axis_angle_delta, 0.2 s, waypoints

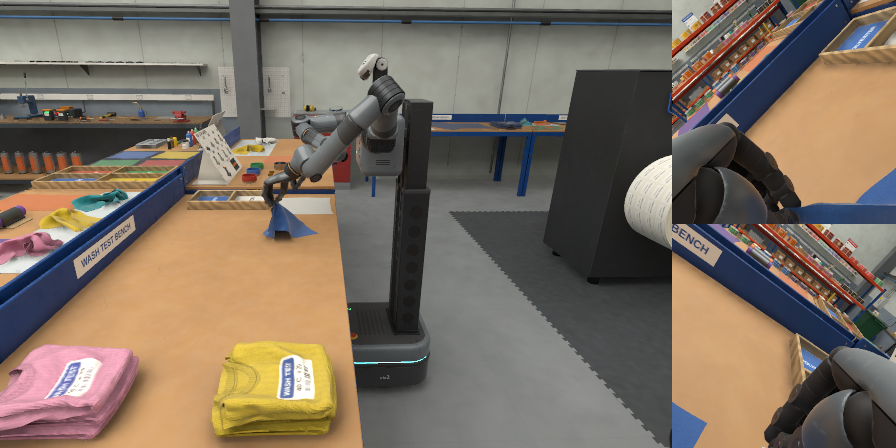R 396 77 152, 20 -5 -98, 95 -24 21, 0, tips 16 44 123, 24 52 125, 6 51 124, -13 52 121. L 462 291 150, 13 -4 -99, -94 31 -14, 0, tips 17 -45 120, 24 -58 124, 6 -55 123, -13 -53 121. Base. Camera 299 1761 606, -4 -94 -35, -100 4 1

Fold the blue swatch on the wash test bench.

right position: 0.8 1.4 0.9; rotation: -0.07 0.05 -1.00 1.5; gripper: 0.0; thumb: 0.3 1.8 -0.7; index: -0.1 -1.2 -0.5; middle: 0.0 -0.5 -0.2; ring: 0.0 0.0 0.0
left position: 1.7 1.2 1.0; rotation: -0.02 0.01 -1.00 2.2; thumb: 0.4 -2.3 -1.2; index: -0.1 1.7 -0.7; middle: 0.0 0.5 -0.2; ring: 0.0 0.0 0.0
base: 0.0 0.0 0.0
